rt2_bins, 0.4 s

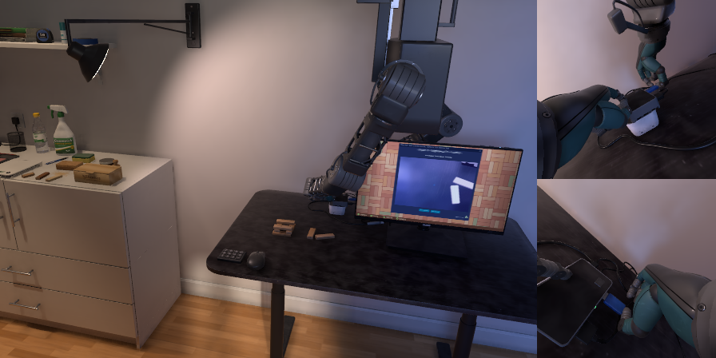R 137 -369 46, -3 10 -99, 17 -98 -10, 11, tips 15 28 107, 17 65 108, 7 44 74, -10 41 66. L 253 -268 53, -19 -36 -91, 4 93 -37, 0, tips 33 -78 95, 29 -110 121, 5 -40 64, -10 -38 59. Base. Camera 106 1473 820, 22 -91 -35, -97 -24 2

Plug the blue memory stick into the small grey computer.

0 134 128 129 128 128 128 225 129 128 128 128 128 128 128 128 128 128 128 128 128 128 128 128 128 128 255 128 128 128 128 128 128 128 128 128 128 128 128 128 128 128
